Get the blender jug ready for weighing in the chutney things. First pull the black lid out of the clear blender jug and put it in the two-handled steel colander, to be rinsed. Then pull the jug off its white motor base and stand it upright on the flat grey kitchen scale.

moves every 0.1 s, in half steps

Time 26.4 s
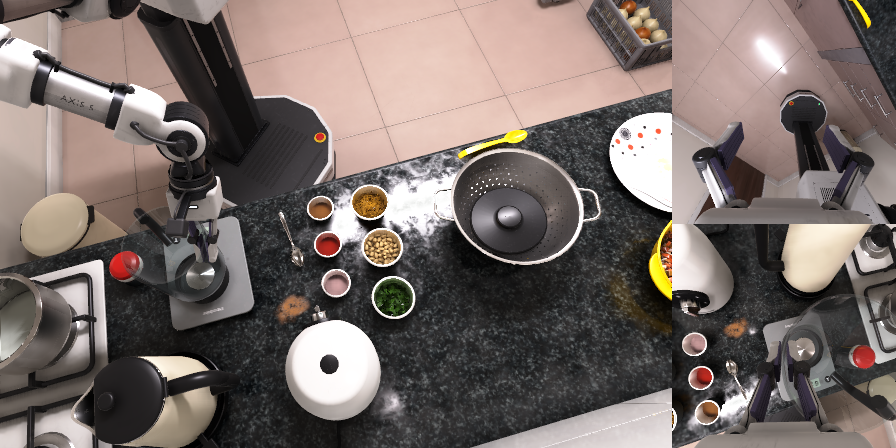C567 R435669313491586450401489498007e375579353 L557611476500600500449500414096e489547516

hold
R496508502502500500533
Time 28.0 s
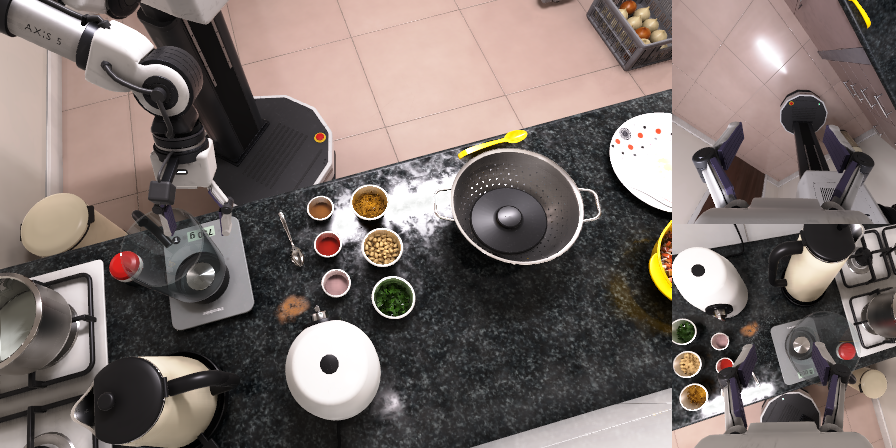C567 R441644314491586450401488498070e379563366 L557611476500600500449500414096e489547516

R512474501
hold
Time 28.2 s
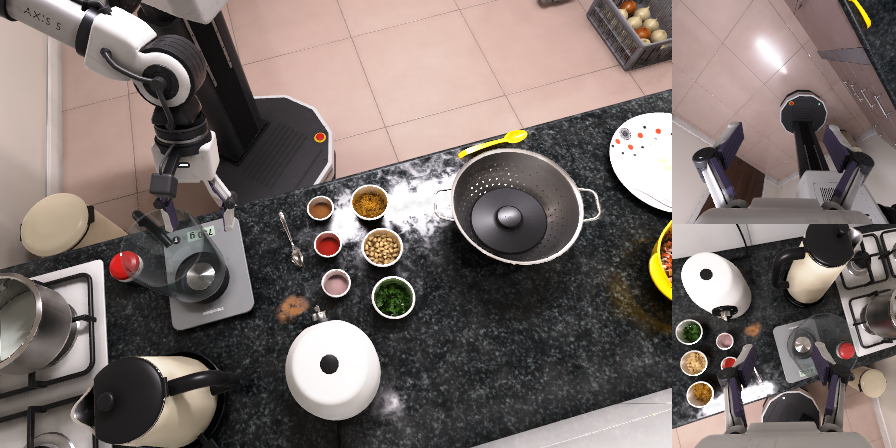C567 R443642314491586450401488498070e381561368 L557611476500600500449500414096e489547516

hold
hold
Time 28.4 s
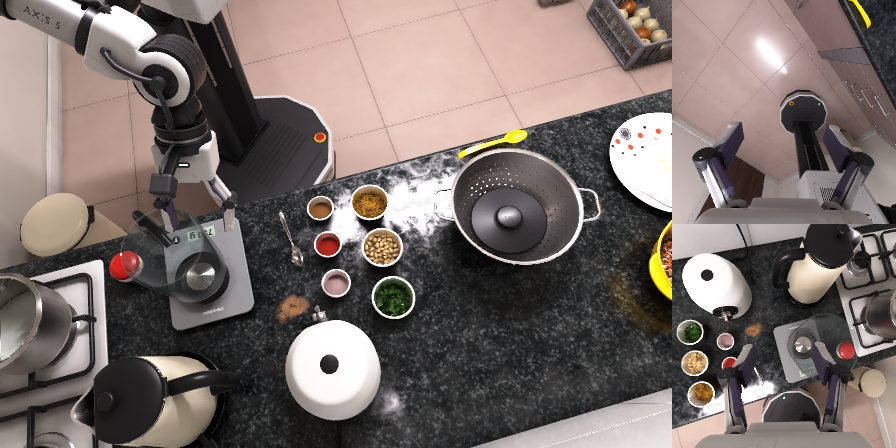C567 R443641314491586451401488498070e381561368 L557611476500600500449500414096e489547516

hold
R498496504
